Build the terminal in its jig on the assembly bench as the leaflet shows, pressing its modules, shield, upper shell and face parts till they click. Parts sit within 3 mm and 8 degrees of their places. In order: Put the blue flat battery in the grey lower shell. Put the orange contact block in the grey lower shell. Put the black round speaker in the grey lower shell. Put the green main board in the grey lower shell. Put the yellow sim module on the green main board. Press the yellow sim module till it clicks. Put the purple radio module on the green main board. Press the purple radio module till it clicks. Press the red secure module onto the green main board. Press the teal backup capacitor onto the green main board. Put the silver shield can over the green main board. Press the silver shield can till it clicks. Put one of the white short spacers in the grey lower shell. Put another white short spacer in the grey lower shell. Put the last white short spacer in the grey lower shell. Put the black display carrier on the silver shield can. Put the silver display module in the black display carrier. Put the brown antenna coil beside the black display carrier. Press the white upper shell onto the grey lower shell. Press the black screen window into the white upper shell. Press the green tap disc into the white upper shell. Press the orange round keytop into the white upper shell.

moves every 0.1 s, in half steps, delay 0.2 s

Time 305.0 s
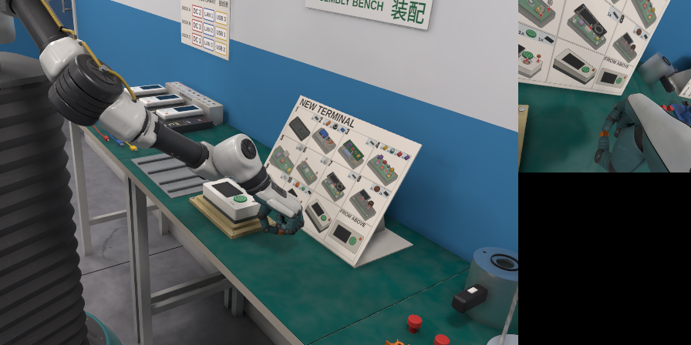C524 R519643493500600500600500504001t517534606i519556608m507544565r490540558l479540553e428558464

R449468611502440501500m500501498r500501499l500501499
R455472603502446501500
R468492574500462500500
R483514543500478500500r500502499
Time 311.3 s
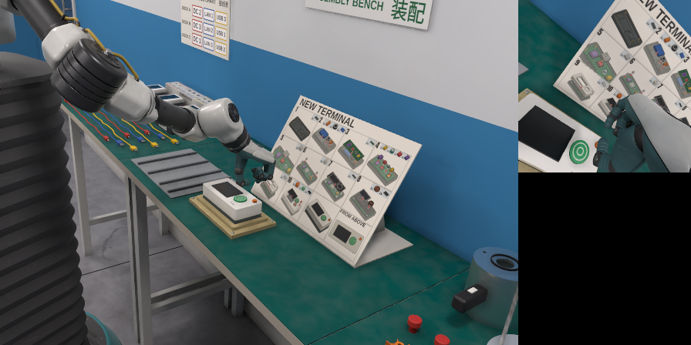C524 R503630530501600500582499557011t517528607i517565608m506544573r490541565l479540559e432549461

R490466517500500500500t498486510m500500501
R486470520t498492506i500506505e556398526
R485480517499498502500t498498501e547420528
Rt499499501e519466515
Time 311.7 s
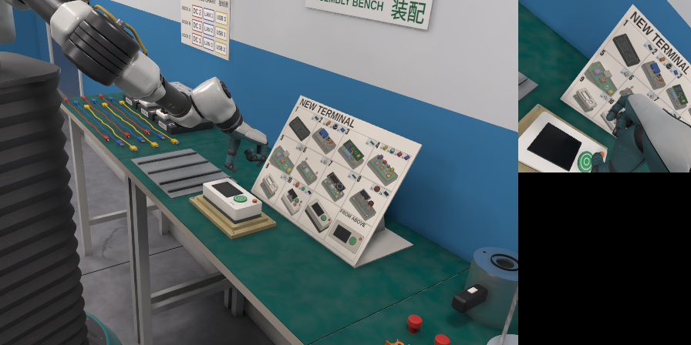C524 R499622535501600500582499557039t514510616i515585618m506543574r490541566l478539559e438537461

Rt501500500
Rt502500500
hold
hold
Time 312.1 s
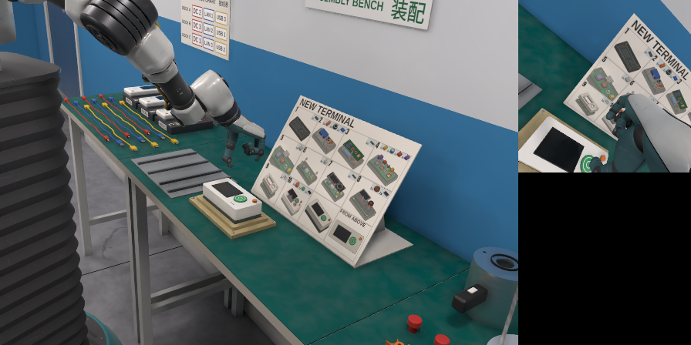C524 R497620537500600500582500557042t513508618i515586619m506544574r490541566l478539559e444527464

hold
hold
hold
hold
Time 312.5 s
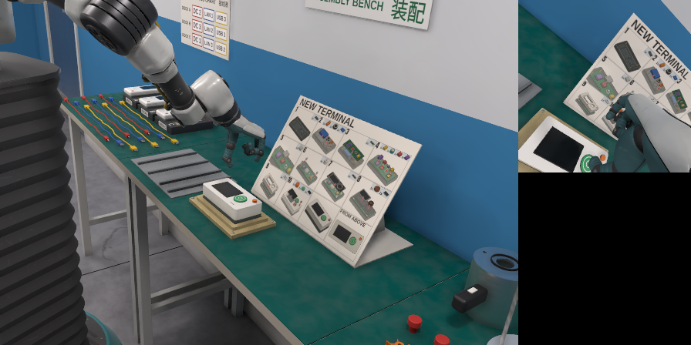C524 R497620537500600500582500557042t515508618i515586619m506544574r490541566l478539559e444527464

hold
hold
hold
hold
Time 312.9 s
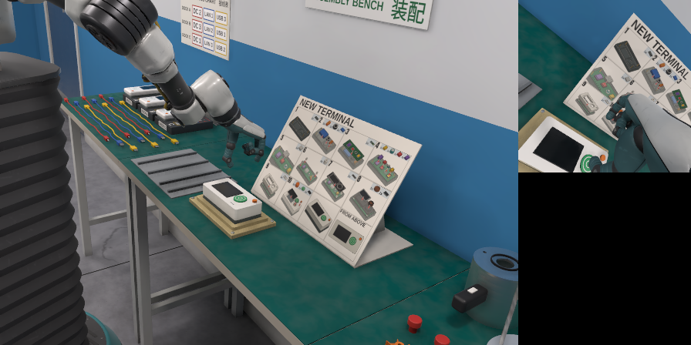C524 R497620537500600500582500557042t515508618i515586619m506544574r490541566l478539559e444527464

done
